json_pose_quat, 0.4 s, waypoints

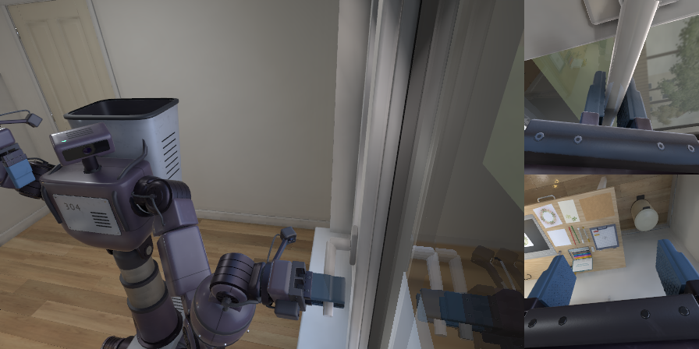R 315 45 1517, 0 0 -100, 0 100 0, 94. L 369 735 1384, -1 100 1, 42 -1 91, 17. Camera 709 730 1781, -84 -25 -47, -25 97 -7
{"right": {"position": [0.315, 0.045, 1.517], "rotation": [0.001, 0.000, -1.000, -0.001], "gripper": 0.094}, "left": {"position": [0.369, 0.735, 1.384], "rotation": [0.157, -0.149, -0.687, -0.694], "gripper": 0.017}}

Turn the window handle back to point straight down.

{"right": {"position": [0.314, 0.048, 1.517], "rotation": [0.000, 0.000, -1.000, 0.000]}, "left": {"position": [0.341, 0.742, 1.351], "rotation": [0.300, -0.293, -0.643, -0.641], "gripper": 0.000}}
